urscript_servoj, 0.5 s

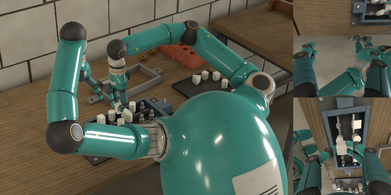R joints 135 20 -77 84 -69 90 -88, 386 144 1002, -1 -1 -100, 100 1 -1, 18, tips 0 -19 145, 12 16 146, -12 17 146. L joints 79 131 -11 115 -37 115 -53, 244 366 1184, 0 0 -100, 0 -100 0, 126, tips 0 75 145, 12 -74 147, -12 -74 147. Torso joints 403. Base. Camera -869 859 2059, 68 -45 -58, -54 -84 2
servoj([2.3569, 0.3560, -1.3402, 1.4581, -1.2101, 1.5785, -1.5294]) # right
rq_move(218) # right
set_thumb([0.000, -0.019, 0.145]) # right
set_index([0.012, 0.016, 0.146]) # right
set_middle([-0.012, 0.017, 0.146]) # right
servoj([1.3820, 2.2902, -0.1919, 2.0063, -0.6479, 2.0087, -0.9312]) # left
rq_move(0) # left
set_thumb([0.000, 0.075, 0.145]) # left
set_index([0.012, -0.074, 0.147]) # left
set_middle([-0.012, -0.074, 0.147]) # left
set_torso([0.403])
set_base([0.000, 0.000, 0.0000])

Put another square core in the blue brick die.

servoj([2.3391, 0.1987, -1.3672, 1.3236, -1.2626, 1.5331, -1.5567]) # right
rq_move(249) # right
set_thumb([0.000, 0.001, 0.136]) # right
set_index([0.012, -0.001, 0.140]) # right
set_middle([-0.012, 0.002, 0.141]) # right
servoj([1.3841, 2.2912, -0.1933, 2.0062, -0.6469, 2.0084, -0.9313]) # left
